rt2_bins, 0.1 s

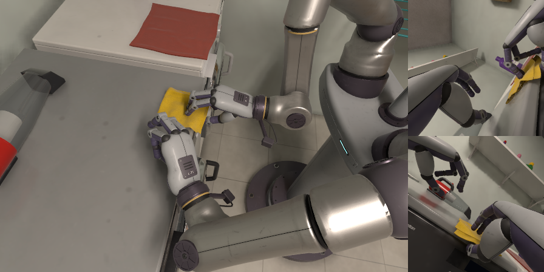R 559 6 4, 71 -20 -68, 66 -18 73, 32, tips 16 27 137, 25 76 138, 6 75 138, -11 31 88. L 655 111 66, 57 -70 -44, 4 56 -83, 40, tips 17 -23 137, 25 -80 138, 5 -80 138, -11 -31 88. Camera 607 453 574, -9 -55 -83, -100 8 5

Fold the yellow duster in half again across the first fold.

0 128 128 131 128 128 128 178 128 128 128 128 128 128 128 128 128 128 128 128 128 128 128 128 128 128 157 128 128 128 128 128 128 128 128 128 128 128 128
